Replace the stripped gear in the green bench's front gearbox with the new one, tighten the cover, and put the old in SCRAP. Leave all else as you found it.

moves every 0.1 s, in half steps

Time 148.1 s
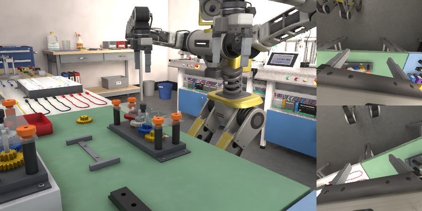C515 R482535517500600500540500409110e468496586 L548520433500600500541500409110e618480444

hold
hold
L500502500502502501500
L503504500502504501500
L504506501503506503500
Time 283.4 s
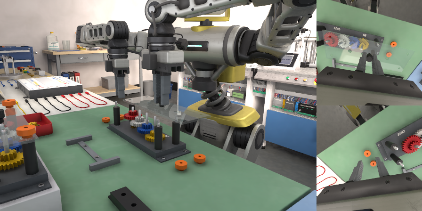C515 R465551467500600500533500406038e424501527 L500542406500600500559500419017e561475375

L438500583
L453508565
L468514544
L485512521
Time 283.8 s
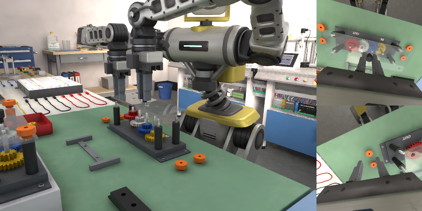C515 R464553469500600500546500411038e424502528 L488543422500600500559500419017e546474382

L495504506
hold
hold
hold
L501508498
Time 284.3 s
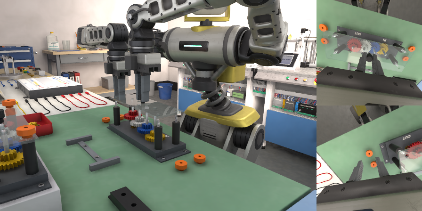C515 R464553468500600500546500411038e424502528 L487544424500600501559501419017e545475382

L501516498
L500516500
L499510502
L500506500
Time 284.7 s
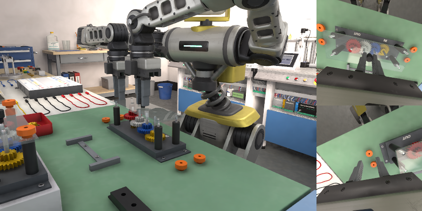C515 R464553468500600500546500411038e424502528 L487547424500600501559501419017e544476382

hold
hold
hold
L500508500
L500518500
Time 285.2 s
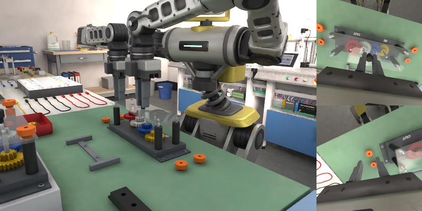C515 R464553468500600500546500411038e424502528 L487549424500600501559501419017e544476382

L500518500
L500510500
hold
hold
L500500500500500500521
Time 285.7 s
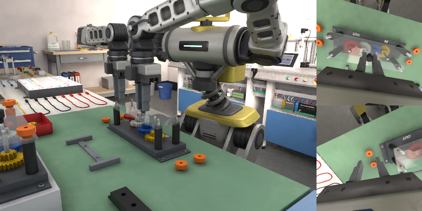C515 R464553468500600500546500411038e424502528 L487551424500600501559501419017e543478382

hold
hold
hold
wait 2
L500482500
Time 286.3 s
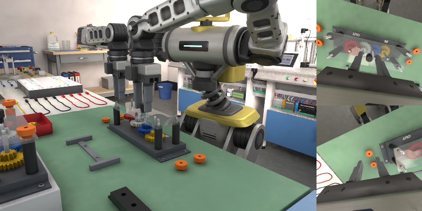C515 R464553468500600500546500411038e424502528 L487551424500600501559501419038e543478382

R500502500 L500464500e508478506
R500506500 L500456500
R500508500 L501460498500498500500
R500510500 L507476485500486500500
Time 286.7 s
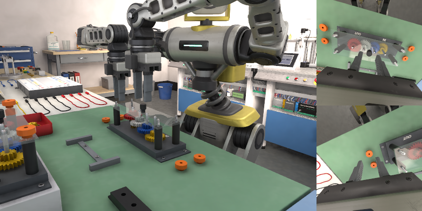C515 R464554468500600500546500411038e424502528 L487543424500600501559501419038e545473383

R500512500 L519492469500474500500
R500516500 L527500449500468500500
R502518501 L533500436500466500500
R502520501 L538500430500466500500e563500478
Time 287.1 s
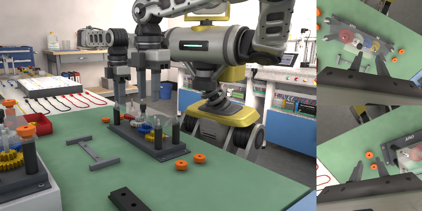C515 R464557468500600500546500411038e424503528 L491542415499600501573501432038e555473378

R500522500 L539500429500466500500
R500522500 L539500429500466500500
R500520500 L539504429500466497500
R500518500 L539516429498466499500
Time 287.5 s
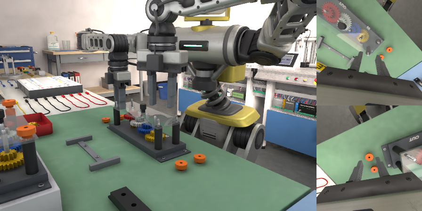C515 R464562468500600500546500411038e424506528 L501542398500600501590501456038e569475374

R500516500 L537530429500466500500e550518487
R500512500 L535550433500466500500
R500512500 L532564438498468499500
R500510500 L525576455500472500500
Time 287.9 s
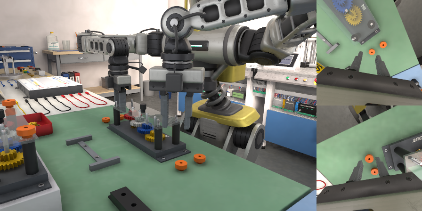C515 R464565469500600500546500411038e424507528 L509552383500600501598500480038e578481371

R500506500 L515576470500478500500
R500504500 L509562486500488500500
R500504500 L503542497
L500520500
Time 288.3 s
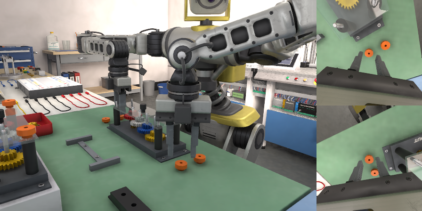C515 R464566468500600500546500411038e424508528 L511565379500600501600500490038e579487369

hold
hold
hold
R500514500 L500514500e490496502
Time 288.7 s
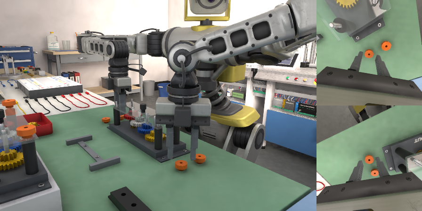C515 R464566468500600500546500411038e424508528 L511566379500600501599500490038e579488369

R500528500500502500500 L499528502e487504500
R500530500 L497528500
R498520499 L500522500
R500510500
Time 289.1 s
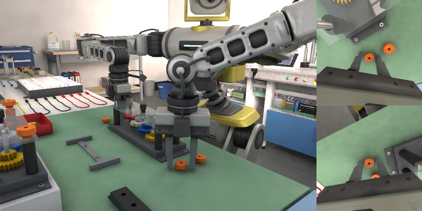C515 R464572468500600500545500411038e424510528 L511572379500600501599500490038e577489368

R500504500 L500504500500502500500
hold
R500500500500500500462 L500500500500500500462
hold
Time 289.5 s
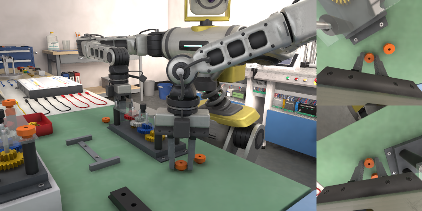C515 R464572468500600500545500411032e424511528 L511572379500600501599500489029e576489368

hold
hold
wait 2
R500482500500490500500 L500484500500492500500
R500460500500472500500 L500464500500482500500
